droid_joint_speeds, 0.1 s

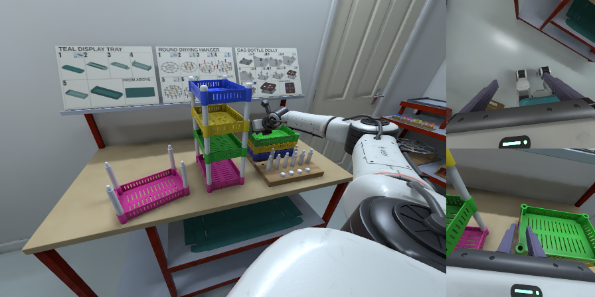R joints 94 88 -102 66 -105 33 23, 513 -801 163, 64 -46 -61, -57 -82 0, 30. L joints 101 36 -71 130 -66 103 -81, 281 117 232, 0 0 -100, 0 -100 0, 128. Torso joints 356. Base. Head -51 30. Camera 127 -70 530, 55 -67 -50, -77 -63 0

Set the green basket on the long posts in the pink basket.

[-0.25, -0.45, -0.07, -0.73, 0.66, -0.29, -0.50, 0.76, 0.00, 0.01, 0.01, 0.02, 0.01, 0.00, 0.01, 0.00, 0.000, 0.000, 0.000, 0.00, 0.00, 0.00]
